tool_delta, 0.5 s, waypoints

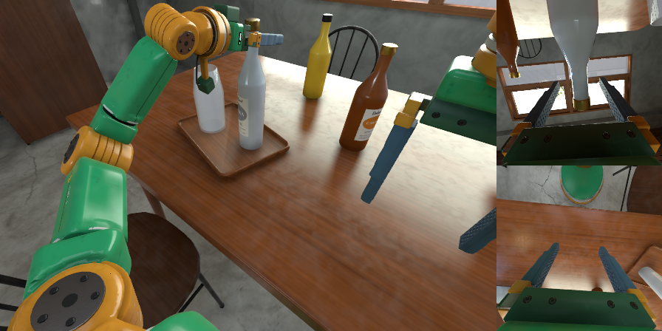R 170 192 135, 0 100 0, -78 0 63, 80. L 22 130 532, 54 22 81, -83 0 56, 80. Camera 404, 0 68 73, 100 0 0

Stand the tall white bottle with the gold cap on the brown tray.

R500500500 L505499443500502500500
